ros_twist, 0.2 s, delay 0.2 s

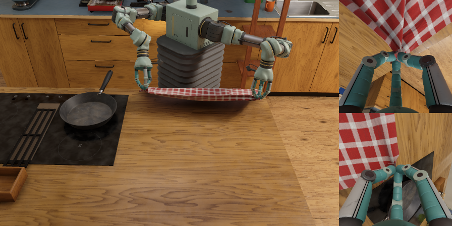R 566 200 127, 40 49 -78, 90 -4 44, 0, tips 0 -8 147, 8 5 148, -1 7 145. L 213 644 126, 20 9 -98, -87 -45 -22, 1, tips 0 12 144, 8 -2 145, -6 -1 146. Camera 1378 1223 980, -55 -57 -62, -72 69 1

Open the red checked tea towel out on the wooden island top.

right_twist: {linear: {x: 0.069, y: 0.078, z: -0.089}, angular: {x: 0.25, y: -0.10, z: -0.02}}
right_gripper: {position: 0.048}
right_thumb: {thumb_x: 0.000, thumb_y: 0.000, thumb_z: 0.000}
right_index: {index_x: 0.000, index_y: 0.000, index_z: 0.000}
right_middle: {middle_x: 0.000, middle_y: 0.000, middle_z: 0.000}
left_twist: {linear: {x: 0.132, y: 0.125, z: -0.090}, angular: {x: 0.09, y: 0.10, z: 0.10}}
left_gripper: {position: 0.038}
left_thumb: {thumb_x: 0.000, thumb_y: 0.000, thumb_z: 0.000}
left_index: {index_x: 0.000, index_y: 0.000, index_z: 0.000}
left_middle: {middle_x: 0.000, middle_y: 0.000, middle_z: 0.000}
